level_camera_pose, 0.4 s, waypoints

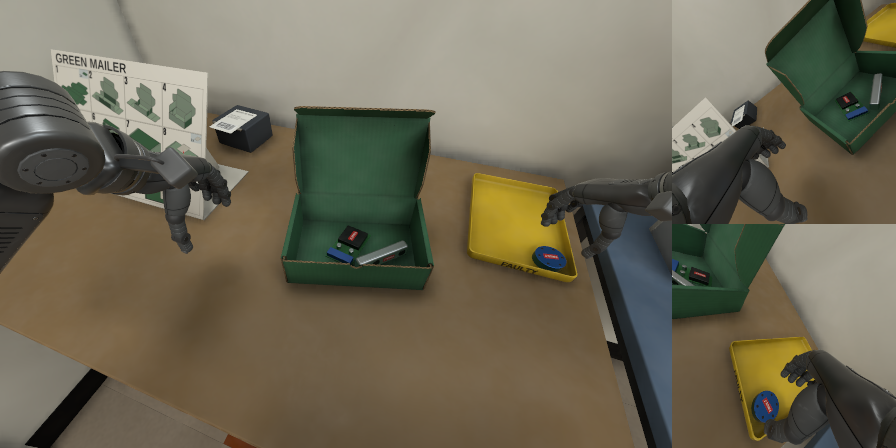R 404 389 342, -1 100 -1, -36 1 93, 63, tips 15 8 125, 21 86 126, 4 86 125, -12 86 122, -28 88 109. L -196 319 310, 0 100 0, -26 0 -97, 83, tips 15 2 124, 21 -96 125, 4 -96 125, -12 -97 121, -28 -97 106. Base. Head 0 37. Camera 1261, 0 73 69, 100 0 0
R601597336499600499464501593063t500500500i500500500m500500500r500500500l500500500 L451580328500600500474500403083t500500500i500500500m500500500r500500500l500500500 B500500500 E500500

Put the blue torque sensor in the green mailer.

R604600337500600499465500594063m500499500 L451580328500600500474499403083i500501500l500499500
